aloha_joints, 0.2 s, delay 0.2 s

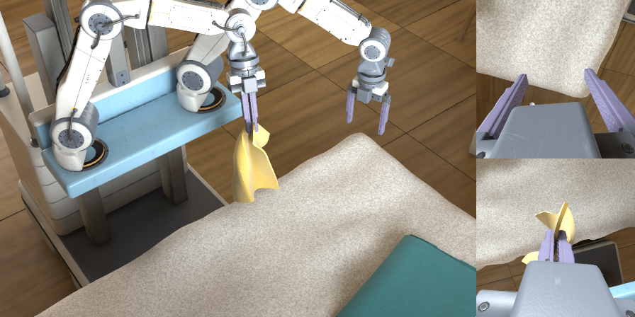R joints -55 16 90 -18 71 81, 586 132 321, 29 -11 -95, -34 -94 0, 4. L joints 36 28 92 0 60 -106, 650 450 207, 0 0 -100, -94 -34 0, 80. Torso joints 452. Camera 1542 -550 1322, -61 41 -68, 58 81 -4
[0.622, 0.485, 1.612, 0.001, 1.043, -1.844, 1.00, -0.967, 0.283, 1.562, -0.321, 1.233, 1.413, 0.05, 0.452]

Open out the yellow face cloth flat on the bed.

[0.622, 0.485, 1.612, 0.001, 1.043, -1.844, 1.00, -0.967, 0.283, 1.562, -0.321, 1.233, 1.416, 0.00, 0.452]
